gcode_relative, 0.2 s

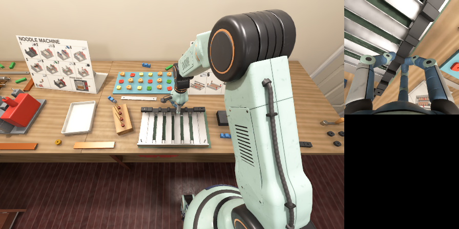R 489 181 53, -3 6 -100, 100 -1 -3, 16, tips 0 -22 145, 5 12 140, -5 12 140. Base. Head 0 57. Camera 37 210 696, 54 0 -84, 0 -100 0

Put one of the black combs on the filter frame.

G91 G1 X-0.3 Y0.5 Z-1.0 A0.0 B0.0 C0.0 S15.3
